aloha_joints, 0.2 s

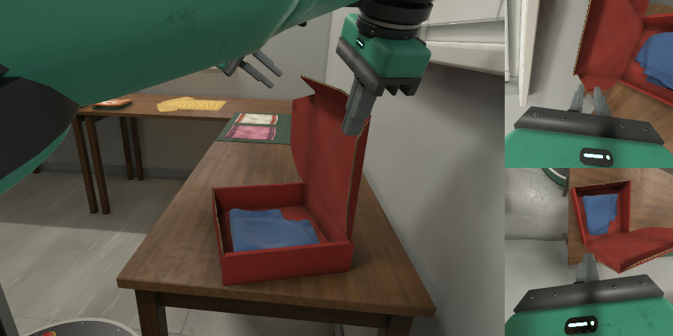R joints 86 40 -73 86 -80 90 41, 657 -186 300, -3 34 -94, -9 94 34, 0. L joints 76 37 -71 127 34 -96 -4, 595 114 323, 79 -3 -61, -61 -16 -78, 19. Torso joints 652. Base. Camera 487 -577 404, 9 92 -39, 100 -9 2
[1.326, 0.649, -1.241, 2.222, 0.599, -1.672, -0.067, 0.18, 1.493, 0.705, -1.278, 1.501, -1.388, 1.575, 0.716, 0.00, 0.652, 0.000, 0.000, 0.000]

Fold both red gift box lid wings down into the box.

[1.322, 0.701, -1.167, 2.186, 0.785, -1.639, -0.116, 0.15, 1.493, 0.705, -1.279, 1.500, -1.389, 1.575, 0.715, 0.00, 0.652, 0.000, 0.000, 0.000]
